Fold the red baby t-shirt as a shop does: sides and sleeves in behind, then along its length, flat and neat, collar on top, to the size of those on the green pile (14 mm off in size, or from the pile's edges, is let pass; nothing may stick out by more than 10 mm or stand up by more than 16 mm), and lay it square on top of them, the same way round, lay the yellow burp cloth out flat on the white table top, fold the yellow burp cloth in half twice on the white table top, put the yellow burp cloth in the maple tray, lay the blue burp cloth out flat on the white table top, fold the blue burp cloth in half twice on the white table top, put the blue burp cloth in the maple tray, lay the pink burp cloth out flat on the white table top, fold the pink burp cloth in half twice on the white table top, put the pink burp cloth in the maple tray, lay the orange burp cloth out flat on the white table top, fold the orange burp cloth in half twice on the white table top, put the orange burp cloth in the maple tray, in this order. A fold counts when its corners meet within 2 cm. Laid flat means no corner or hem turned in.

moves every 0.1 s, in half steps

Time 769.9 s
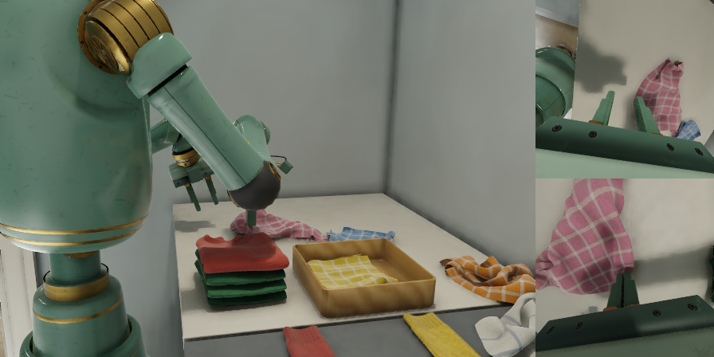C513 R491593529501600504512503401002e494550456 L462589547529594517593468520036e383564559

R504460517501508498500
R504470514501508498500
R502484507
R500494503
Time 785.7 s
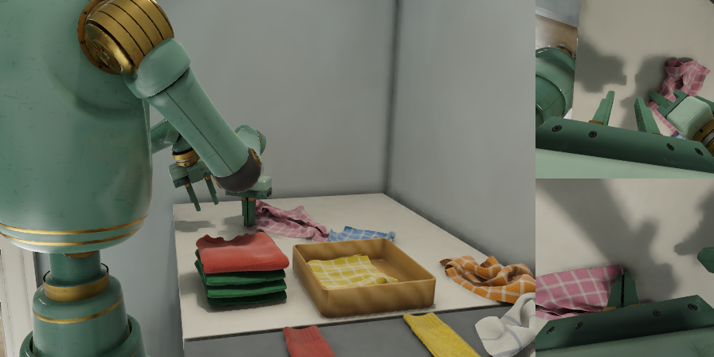C513 R489602549502600504406500535002e486548475 L462589547529594517593468520036e383564559

R500452484501492498500
R500452482501490498500
R497462476502488501500
R495476472502486501500
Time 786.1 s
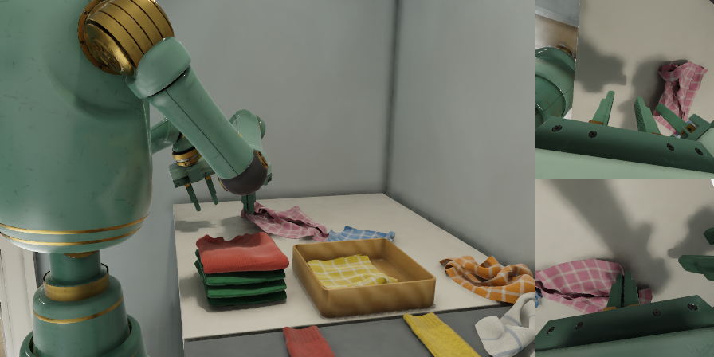C513 R489593546502600506404501529002e489548470 L462589547529594517593468520036e383564559

R489484467500480500500
R482490459500476500500
R479494451500474500500
R477494447500474500500
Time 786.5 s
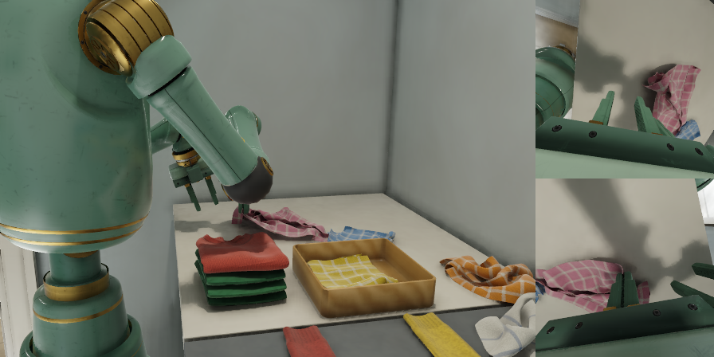C513 R486589538502600507401501514002e491550462 L462589547529594517593468520036e383564559

R477496444500474500500
R481498442500472500500
R487500444500474503500
R491502445500476503500
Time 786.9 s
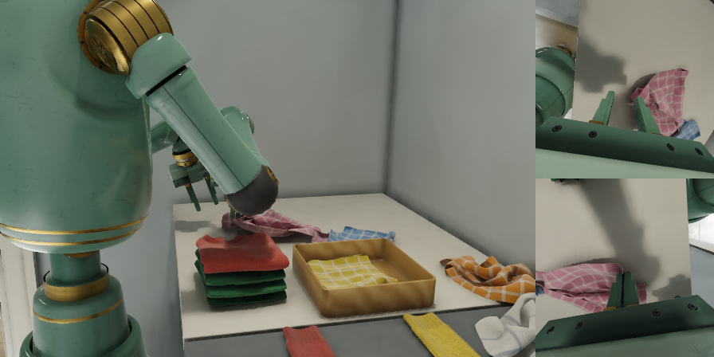C513 R481589524500600509400501491002e493552450 L462589547529594517593468520036e383564559

R491506445500476500500
R494506448500476500500e498504446
R497506451500478500500
R500504453500480500500
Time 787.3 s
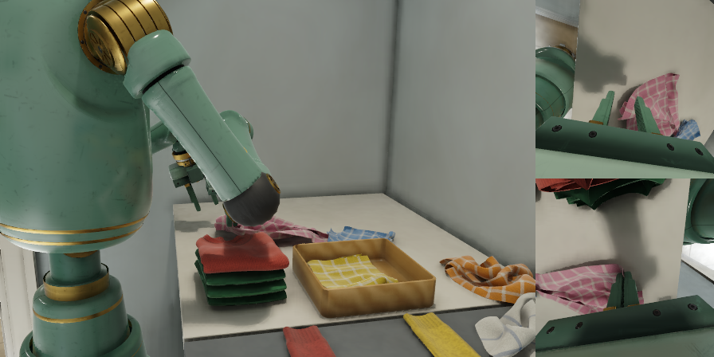C513 R480590513498600509403501474002e494552438 L462589547529594517593468520036e383564559

R502506460502484501500
R503506469502486501500
R503504481
hold
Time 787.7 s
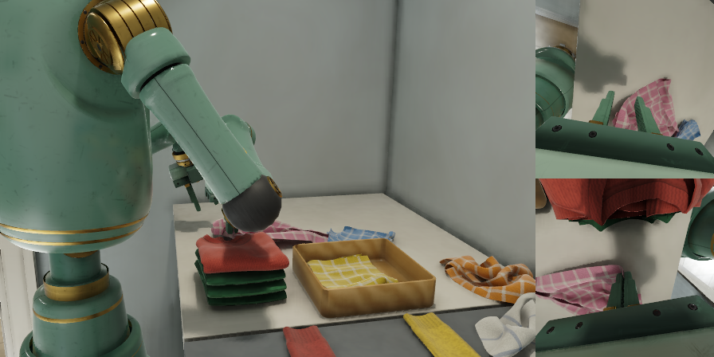C513 R481591506497599510406500465002e494551431 L462589547529594517593468520036e383564559

hold
hold
hold
hold
hold
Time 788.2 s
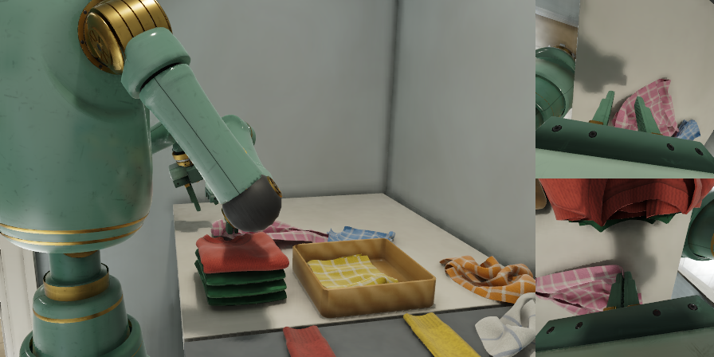C513 R481591506497599510406500465002e494551431 L462589547529594517593468520036e383564559

L509500502496494502500
L520500504495486503500
L529500506493480505500
L533498507490476505500
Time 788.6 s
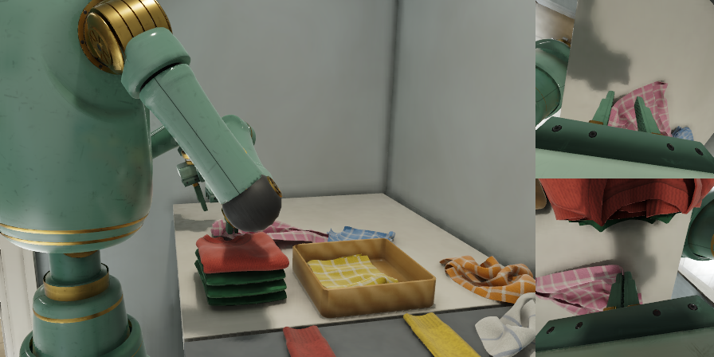C513 R481591506497599510406500465002e494551431 L467589548524596515591472532036e388564555

L538498508489474504500
L541500511490472505496
L542502512489470507500
R498500499 L544502513489470507500
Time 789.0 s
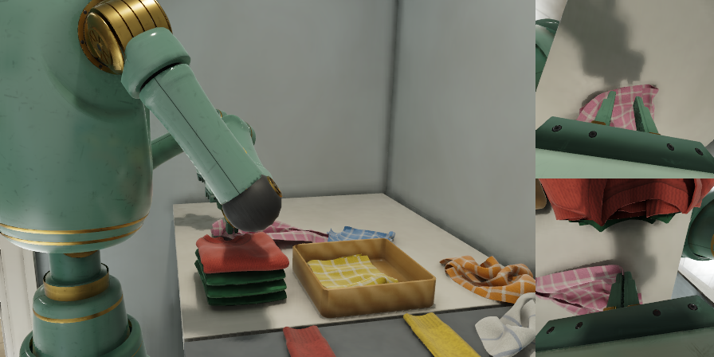C513 R481591506497599510406500465002e494551431 L476589550516598511582480553032e399563549

L542508512490472505500
L541514514493472505500
L540520515495472506500
L535524517495474506496
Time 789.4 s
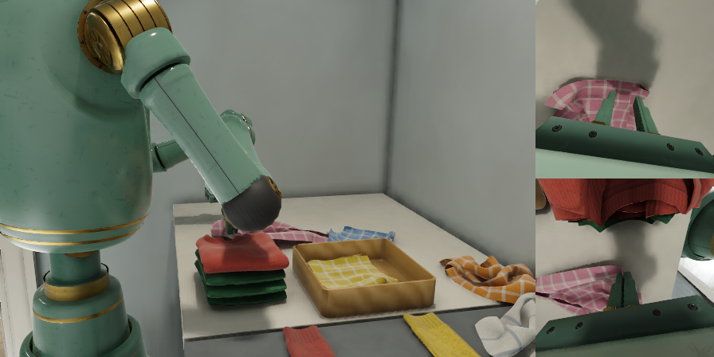C513 R480591506497599510406500465002e494551431 L485593553509599509570488571032e410559547

L528524516493478505500
L524520515495484503500
L514512509499490502500
hold
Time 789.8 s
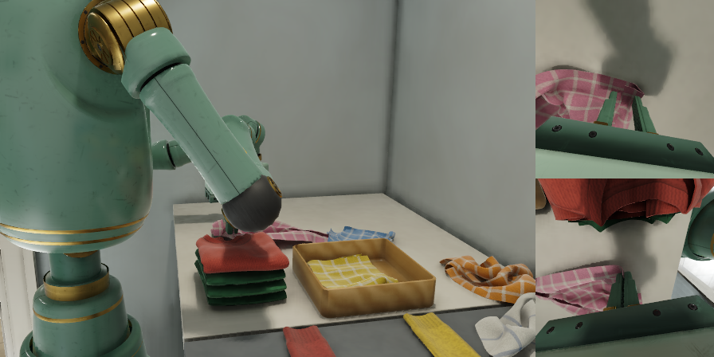C513 R480591506497599510406500465002e494551431 L490597555505600506562492578028e416555549

hold
hold
L500500500
hold
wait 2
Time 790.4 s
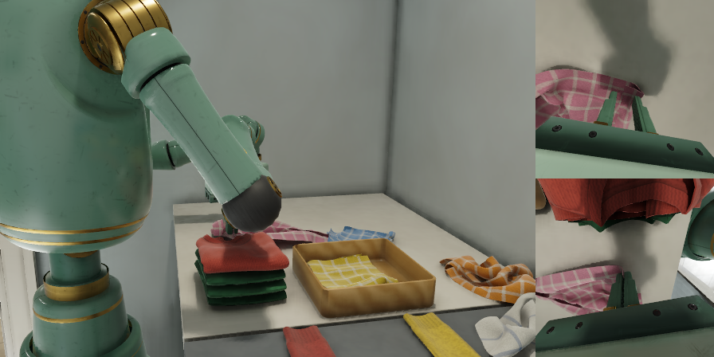C513 R480591506497599510406500465002e494551431 L490597555505600507562491578028e416555549

L500506500
L502512501497500500500
L502516501496500502500
L502518501496500505500
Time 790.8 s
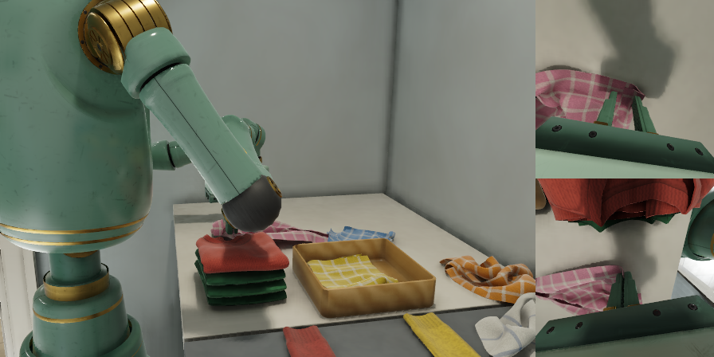C513 R480591506497599510406500465002e494551431 L490599556505600505562493578028e416555550

L499516502496502505500
L500512500
L500508500
L500504500
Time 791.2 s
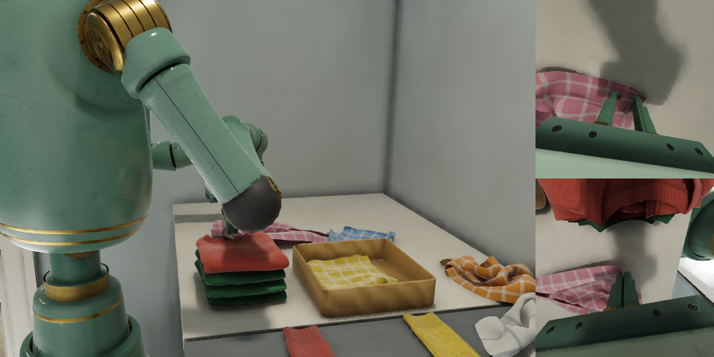C513 R480591506497599510406500465002e494551431 L490602556503600503563496578028e417554550

L500504500
hold
hold
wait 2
L499502502500500500496
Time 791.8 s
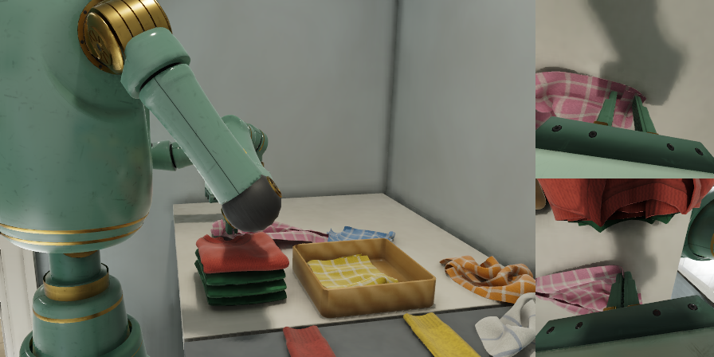C513 R480591506497599510406500465002e494551431 L490603556503600503563496578028e417554551

R500498500
L500502503500498500496
L502502504
L502502504500500500497
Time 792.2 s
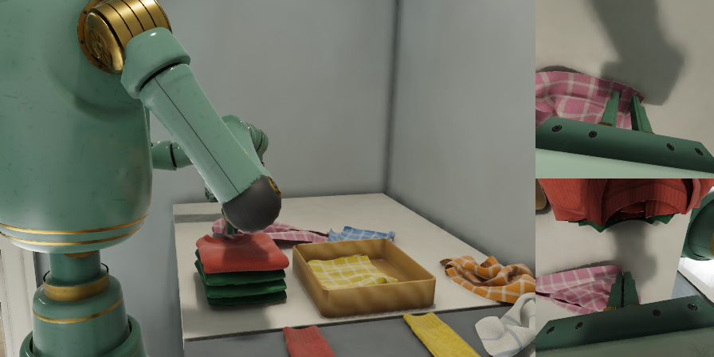C513 R480591505497599510406500465002e494551431 L490603556503600503562496578020e417554551

L502502504
L502502504500500500496
hold
L502502501500500500496
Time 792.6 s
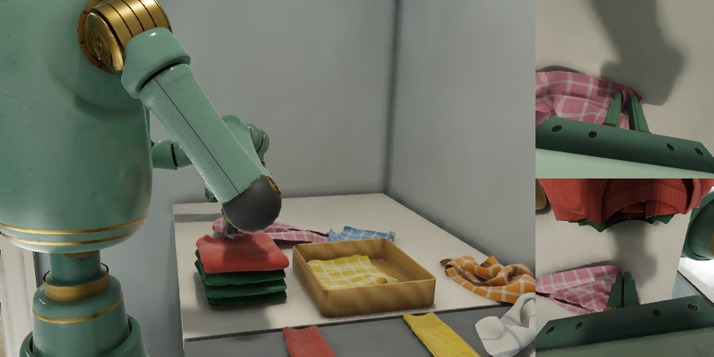C513 R480591506497599510406500465002e494551431 L491603557503600503562496578014e418554551

L502502504
L502502504500500500497
L502502504
hold
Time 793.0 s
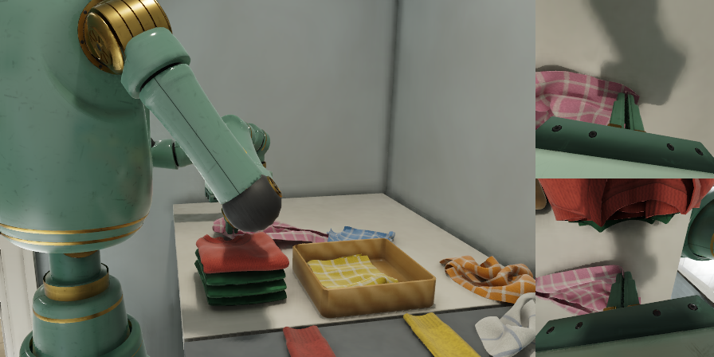C513 R480591506497599510406500465002e494551431 L492603558503600503562496578004e418553552

L502502501
L502502501500500500495
hold
hold
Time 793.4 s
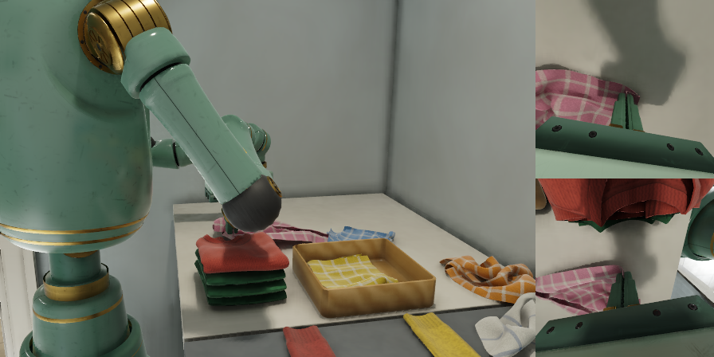C513 R480591506497599510406500465002e494551431 L492603558502600503562496578002e419553552

hold
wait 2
L506484508504504495500
L513466516509508492500
L516458521513510488500
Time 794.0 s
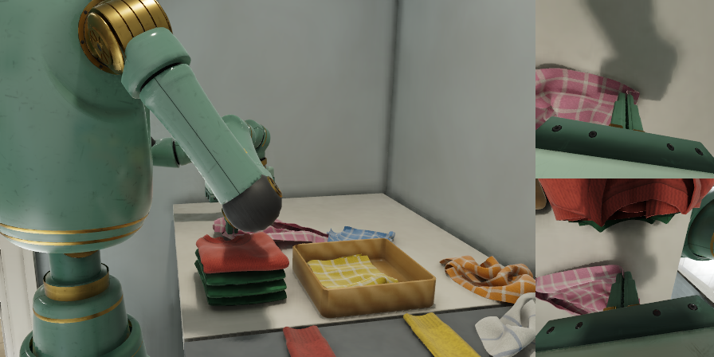C513 R481591506497599510406500465002e494551431 L493599560506600506565492576002e418553553

L521458525514512486500
L526464528514514486500
L529470527514514486500
L528478526513514488500
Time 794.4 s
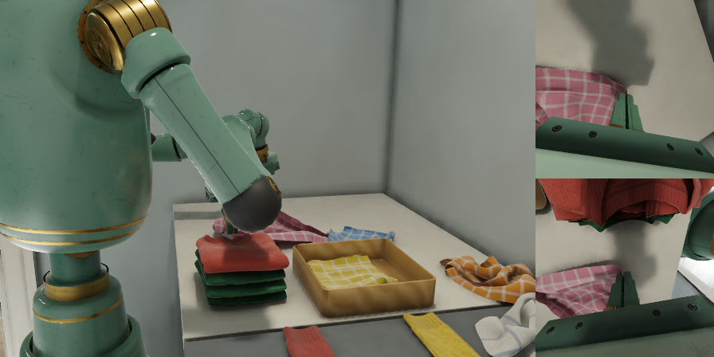C513 R481591506497599510406500465002e494551431 L499591566517597516570477567002e418552557

L523484519509512489500
L514492512505506494500
hold
hold
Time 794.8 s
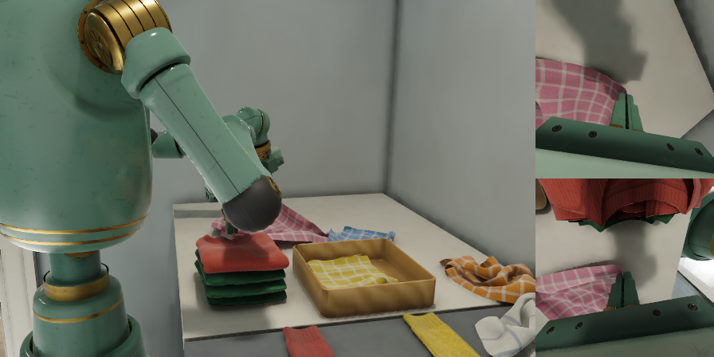C513 R480591506497599510406500465002e494551431 L502589568523595519572470562002e419550560

hold
hold
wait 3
L506496505503506497500
R497498500 L515494510506514492500
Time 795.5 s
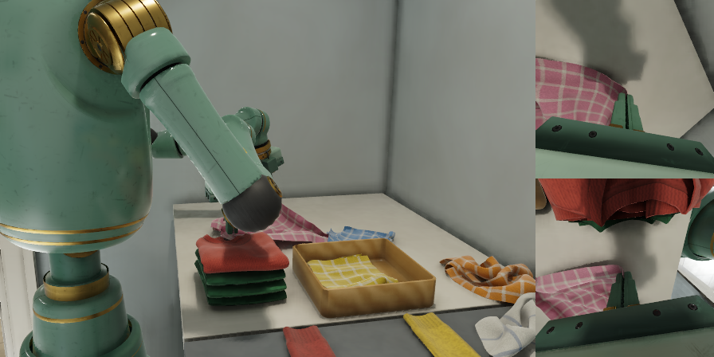C513 R480591506497599510406500465002e494551431 L503589568523595519573470562002e419550561

R496496499 L520494514509518489500
L524494515509520486500
R497498497 L530496517509522484500
R498500496 L530500520509522484500
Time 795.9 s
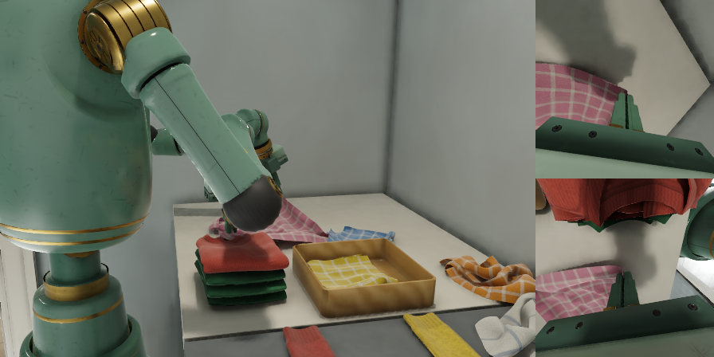C513 R480591505497599510406500465002e494551431 L509588572536591521578459547002e418549566

R500504497 L530504517510522482500
R498504499 L528508516510520482500
R498504499 L524510512507516485500
R498504499 L521510510506512487500
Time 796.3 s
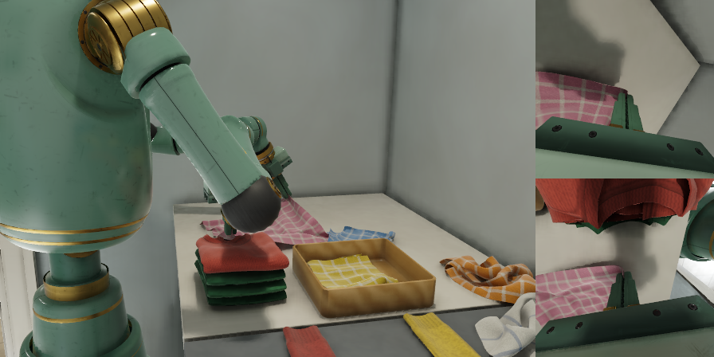C513 R480591505497599510406500465002e494551430 L515590576549585520578447532002e416548570

L512506505502508491500
R498500499
R498500499
hold
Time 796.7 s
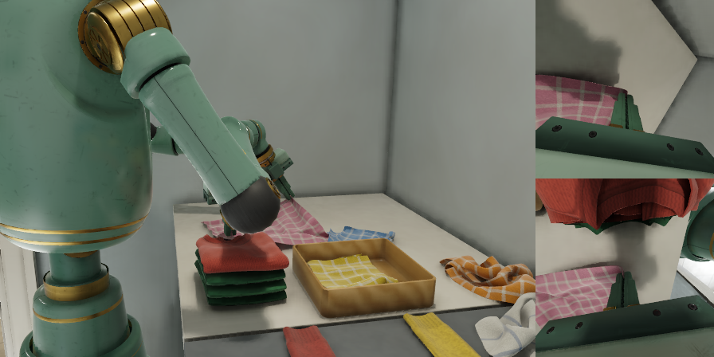C513 R480592505497599510406500465002e493552430 L517591576553583519577444529002e415548571

hold
R494516500497498500500 L499518504500500503500
R490532499 L496538507500500506500
R488536498497500500500 L495542509500500506500
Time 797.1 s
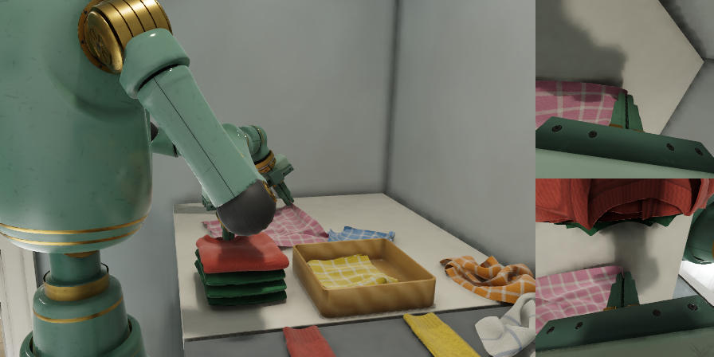C513 R478597505496600508407499464002e492553430 L516596577550584520579446529002e416547571

R490534499497500497500 L495538509499500504500
R493520499498500499500 L498522506
L499506502499500502500
hold
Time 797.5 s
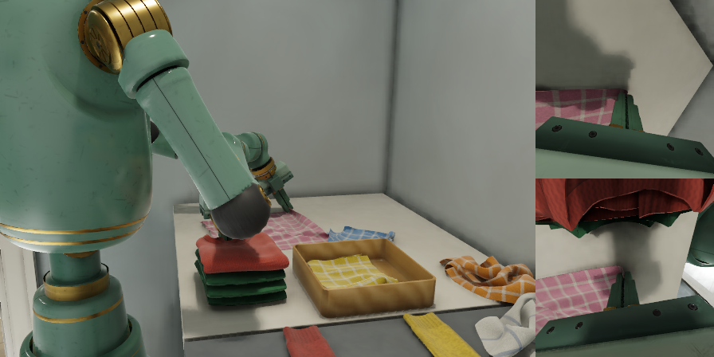C513 R477600505497600507407500464002e490554430 L516601578549585519580448530002e417547570

hold
hold
R499500502500500500514 L502496501500500500514
R497500500500500500511 L504494501500500500511
R494500498 L506494500
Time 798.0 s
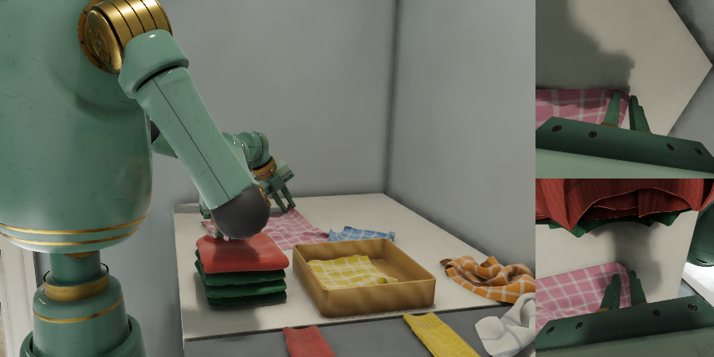C513 R477600505497600507407500465013e490554430 L516600579549585519580448530014e418547570

R491500498501500498509e490506497 L506494502500500500508
R491500498 L507494504
R491500498500500500504 L509496502500500500511
R490500497 L509498502
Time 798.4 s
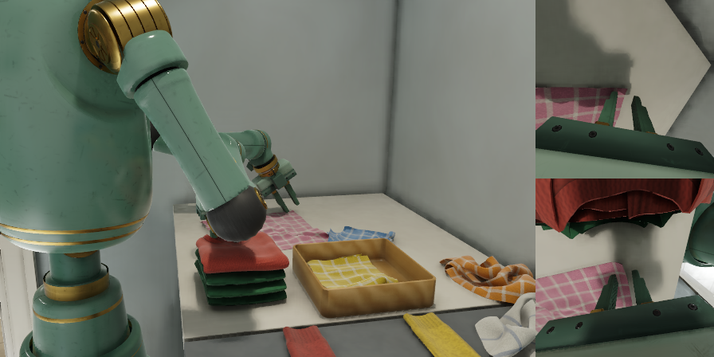C513 R476600504498600507406500465026e488555430 L518599579549585519580448530026e419546570

R487502494 L510498503
R485502493 L512500505
R485500493 L512500505
R484500494 L515500504
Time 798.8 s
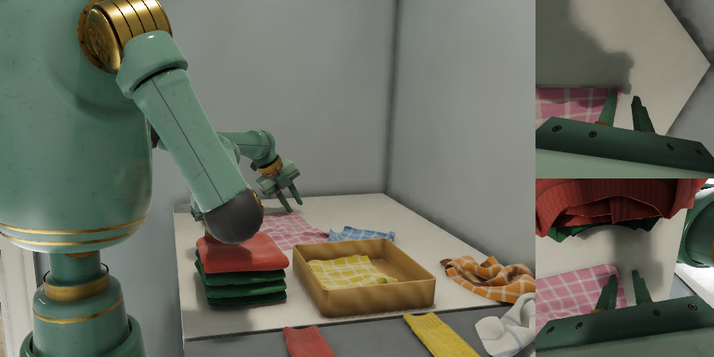C513 R473601503498600507406500465026e487556429 L521599580548585519580448530026e422544570

R482502493 L518498507
R481500492 L518498507
R482496493 L518496507
R485494496 L512494505
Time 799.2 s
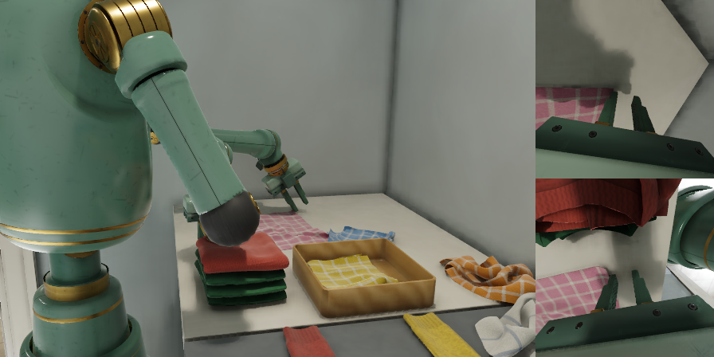C513 R469601501498600507407500465026e485556428 L525599582548585519580448530026e427540568

R490490497 L506488502
R494476498 L500474500
R497464500 L497462500
R497460500 L496458499
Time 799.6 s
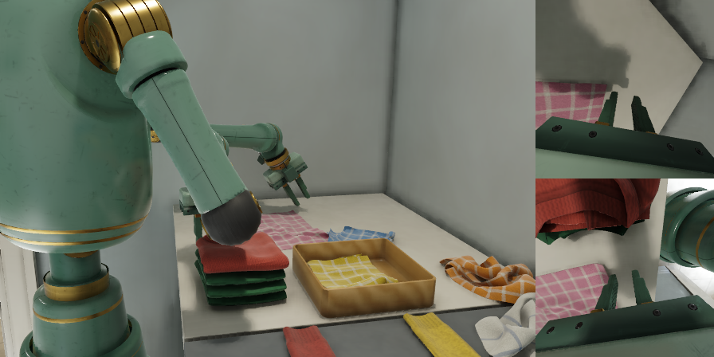C513 R467597501498600507406500465026e486556429 L525595582549585519580448530026e427540570

R498462499 L491458498
R501466498 L484462494
R501472498500500500505e511496509 L475466489499500502505
R502476501 L462468486499500504500
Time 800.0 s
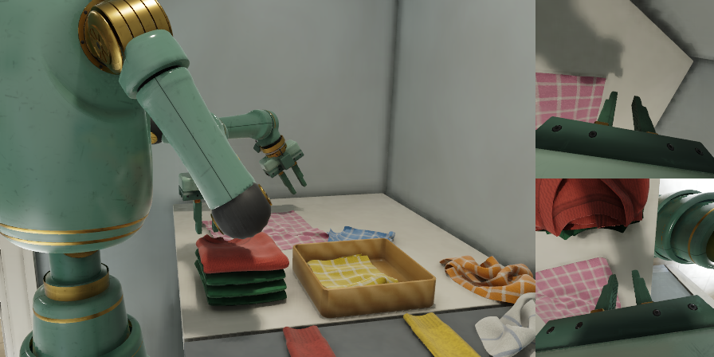C513 R467588501498600508406501465028e490554431 L522585581548586518580448530031e423542572

R503478503 L452472486
R504478501 L446476483499500502500
R504482501 L444478479497500503500
R506484502 L443482478499500504500
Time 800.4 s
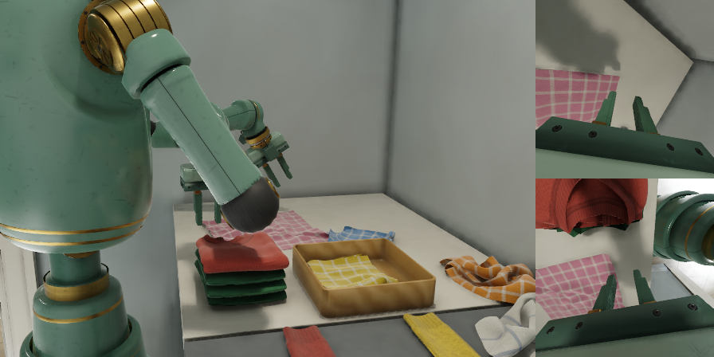C513 R468584501498600508406500465031e493552433 L510579577547586518581450531031e414547574

R506484502500500500505 L442486479499500504505
R506488502 L443486481
R504492501 L452488483
R503494500 L472494490
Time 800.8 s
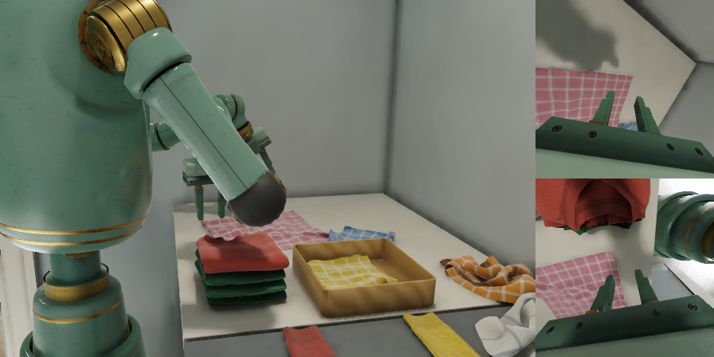C513 R470581502498600508407500465036e496550434 L498576573546587517582451531036e406552574

hold
L498500499
R500500500 L498500499
hold
hold
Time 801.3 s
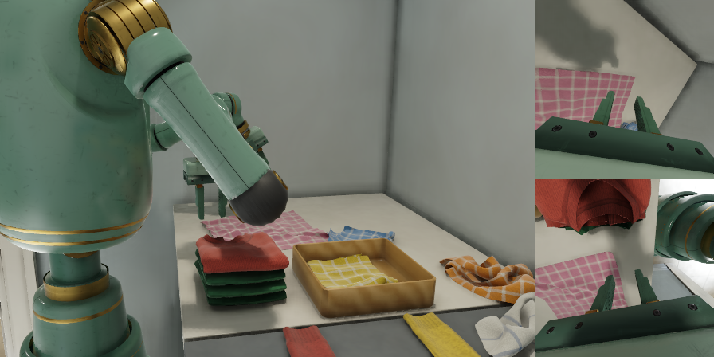C513 R470581502498600508406500465036e496550434 L497576572545587517582451531036e405552574

hold
R502506501 L485508487500500506500
R506516502497502500500 L466518472499500510500
R509520502496502499500e484510497 L454524461498500512500
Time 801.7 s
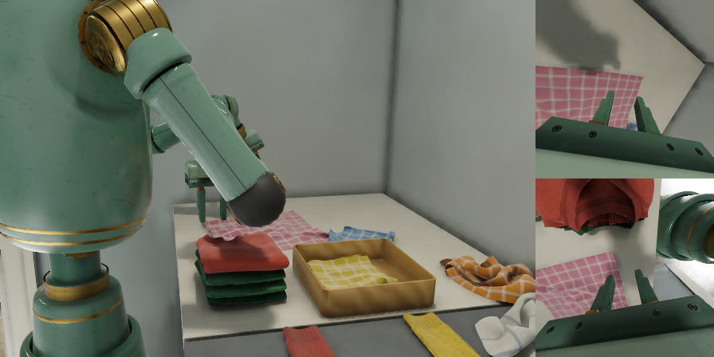C513 R471583502497600506406500465036e496551434 L492579568541590517584456531036e404553573

R512522502497502497500e483512496 L447528458498500514500
R510526501497502497500 L440534460499500517500
R512528502 L436538461497500519500
R512528502 L432538469495500522500
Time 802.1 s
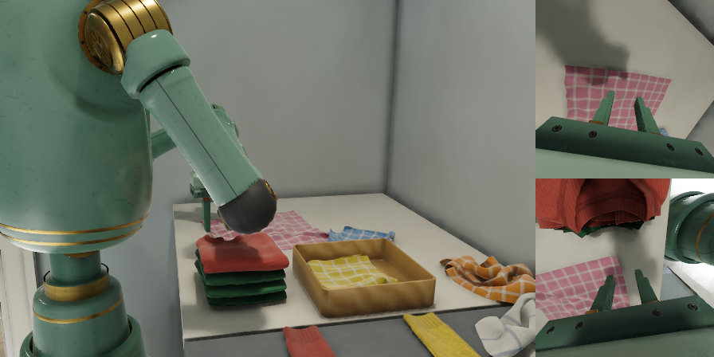C513 R473589503499600504406500466036e492553433 L479586560529594515589467531036e397558568

R512526502500500500500 L430538472491500523500
R510526503 L431536476491500523500
R510524503 L433534480492500522500
R509520502 L442530485492500519500
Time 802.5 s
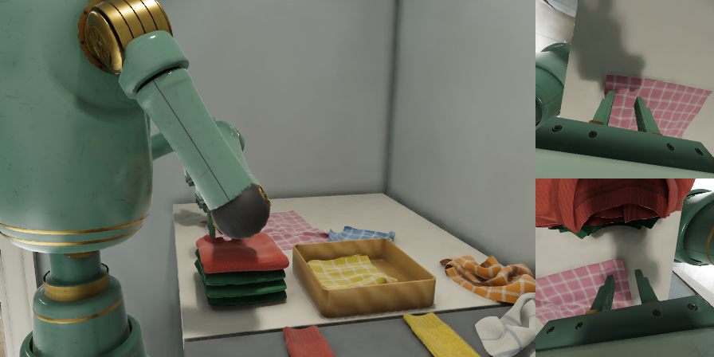C513 R476595503498600504406500466036e489555432 L464594555514599509593484533036e390561564

R507516501 L455524488493500515500
L474514494497500510500
hold
hold
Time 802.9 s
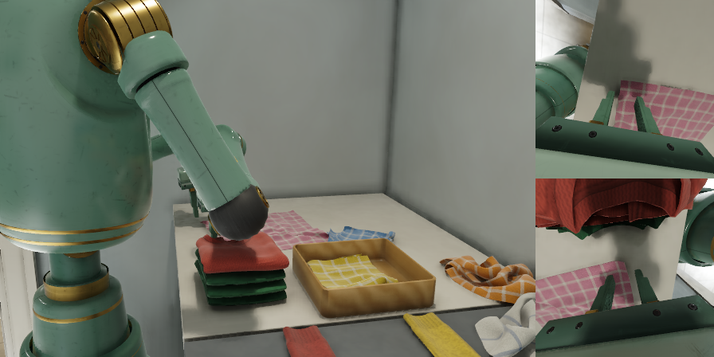C513 R477597504499600504406500466036e489555431 L459596554508599507594490533036e387562563

R500500500
L500500500
R504502501 L504502501499500502500
R509504502 L507504504497500503500
R514506502498502499500 L509508508496500505500
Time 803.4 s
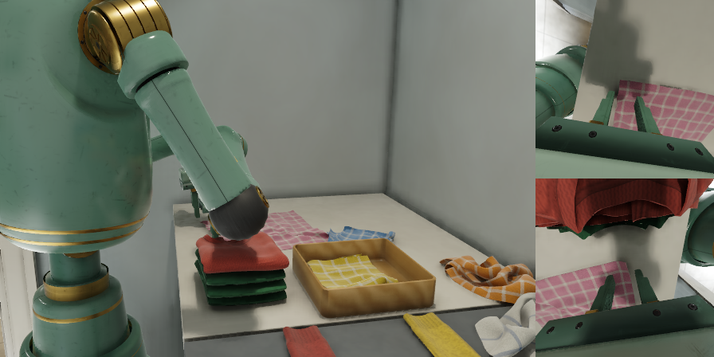C513 R478597504498600504406500466036e489555431 L460597554507600505594492533036e388562563

R516510503 L511512509495500503500
R517516504 L512514508495500503500
R516518503 L510518506495500506500
R514520502 L509520505496500505500
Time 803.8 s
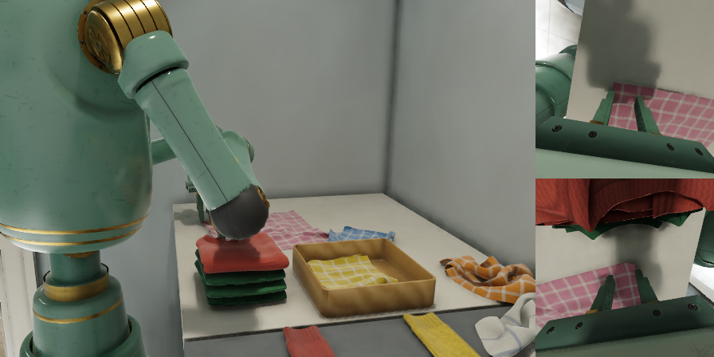C513 R481601505499600503406500467036e489555431 L463601556502600501594497534036e391561564

R512518502498500499500 L509518505497500503500
R504512501 L505512504
hold
hold
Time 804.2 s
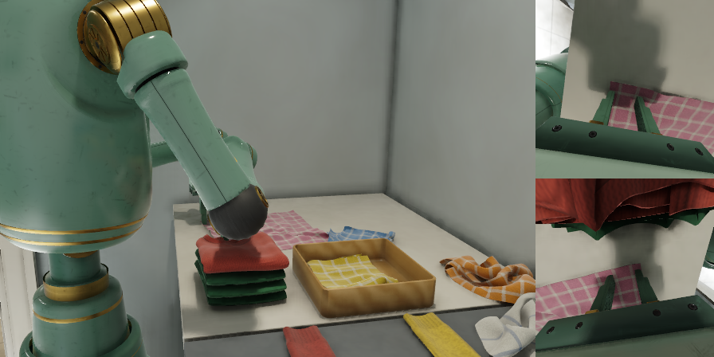C513 R483603505499600503406500467036e489555432 L464603556501600500594499534036e393560564

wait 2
R500502500 L499502502
R501502498 L497500503
L496500507
R500500497 L495502509
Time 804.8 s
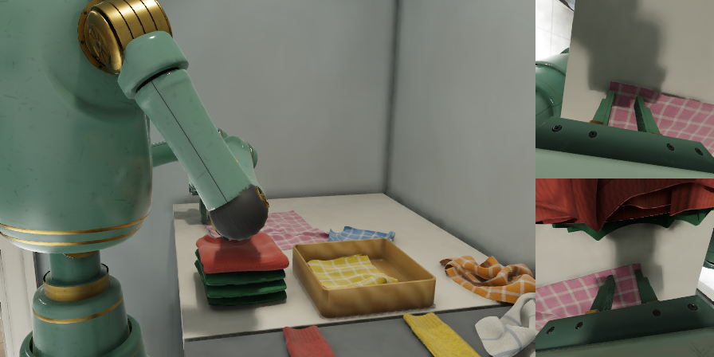C513 R483603505499600503406500467036e489555432 L464603557501600500594499534036e393560564

L495502509
R500502497 L495502509
R501502498 L495500509
R501502498 L495500509
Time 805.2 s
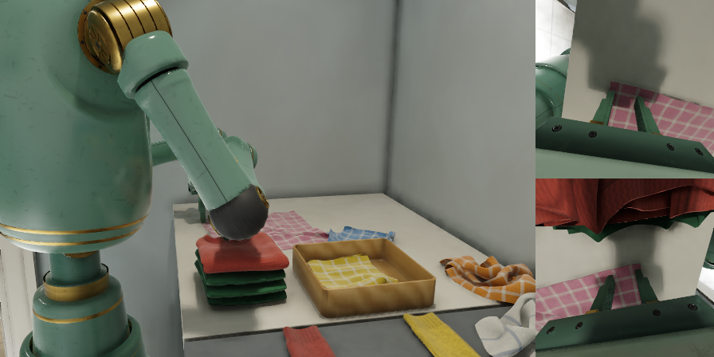C513 R483603504499600503406500467036e489555431 L463603559501600500594499534036e392560565

L496502507
R500502497
L497502503500500500500
hold
